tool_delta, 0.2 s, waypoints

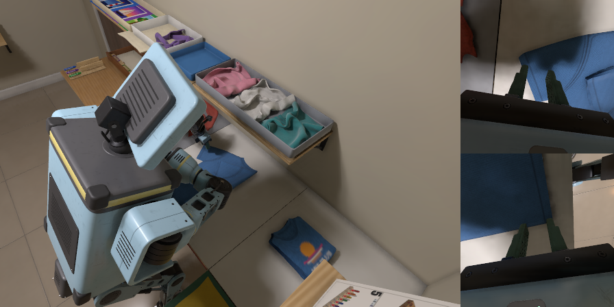R -275 1026 714, 0 100 0, -77 0 -64, 32. L -97 1025 954, 19 97 17, 64 0 -77, 32. Base. Camera 1831, 3 75 66, 100 -3 0

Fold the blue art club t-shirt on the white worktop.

R499500519500500500500 L505496521 B500500500
